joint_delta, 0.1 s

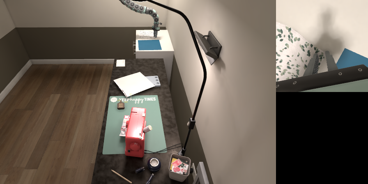R joints -32 12 24 8 37 -28 -46, 649 -64 26, -1 1 -100, 63 -78 -1, 24. Torso joints 497. Base. Camera 386 -2606 1148, 0 76 -65, 100 -1 0

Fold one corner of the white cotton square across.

R504506490488477512484500 B500500500
